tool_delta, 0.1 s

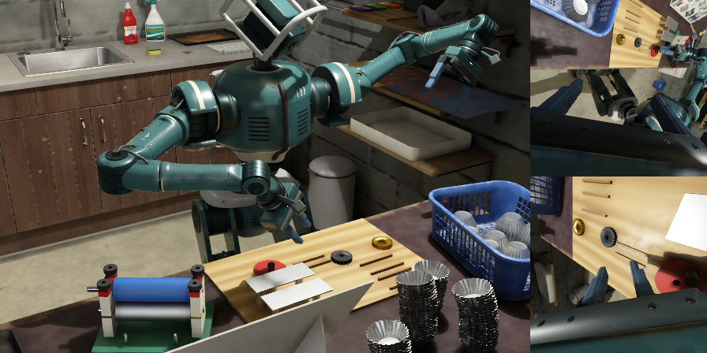R 86 737 1299, 51 81 30, -42 54 -73, 36. L 478 505 1625, -51 79 -35, -72 -61 -32, 110. Base. Camera 851, 0 42 91, 100 0 0

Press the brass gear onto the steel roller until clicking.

R523463546509507458500 L500500500 B500500500
